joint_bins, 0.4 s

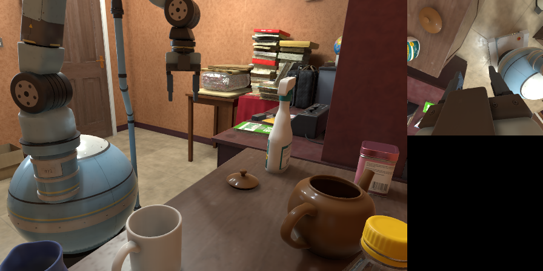R joints -67 10 -2 120 -1 50 69, 370 446 208, 2 -1 -100, -5 -100 1, 62. Camera 1104 360 329, -93 19 -31, 19 98 2

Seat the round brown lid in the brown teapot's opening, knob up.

137 163 124 89 127 130 127 124
